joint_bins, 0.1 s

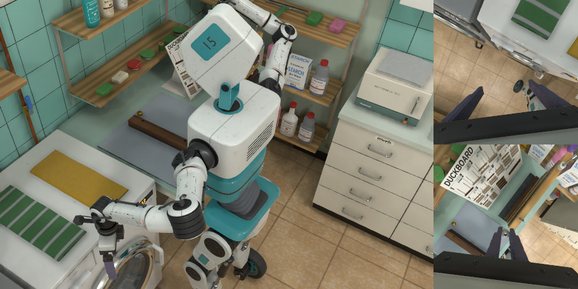R joints 130 71 -101 92 -81 115 77, 409 -463 1166, 5 -7 -100, -84 -54 0, 20. L joints 55 135 -79 130 100 -64 35, 150 517 947, 0 0 -100, 64 -77 -1, 128. Torso joints 388. Base. Camera -519 990 2254, 38 -60 -71, -82 -57 5

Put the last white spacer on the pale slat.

143 131 113 122 128 128 114 0 128 128 128 128 128 128 128 255 129 128 128 128
